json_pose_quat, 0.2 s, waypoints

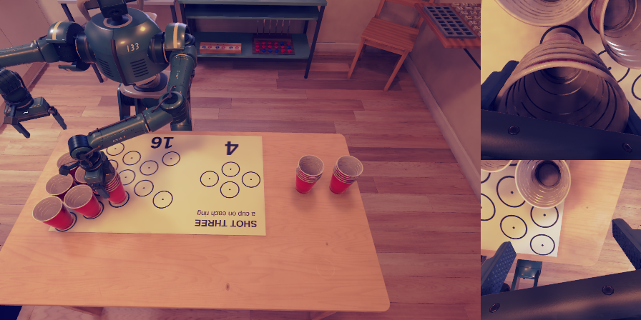R 378 -237 252, 0 0 -100, 34 -94 0, 110. L 518 -24 124, 0 0 -100, -99 -17 0, 91. Base. Camera 1020 452 975, -58 0 -81, -1 100 1
{"right": {"position": [0.378, -0.237, 0.252], "rotation": [0.002, -0.985, -0.173, 0.000], "gripper": 0.110}, "left": {"position": [0.518, -0.024, 0.124], "rotation": [0.000, -0.764, 0.645, 0.000], "gripper": 0.091}, "base": [0.000, 0.000, 0.000]}

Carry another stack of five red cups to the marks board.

{"right": {"position": [0.377, -0.237, 0.252], "rotation": [0.002, -0.985, -0.170, 0.000]}, "left": {"position": [0.518, -0.024, 0.110], "rotation": [0.001, -0.764, 0.645, 0.000], "gripper": 0.089}}
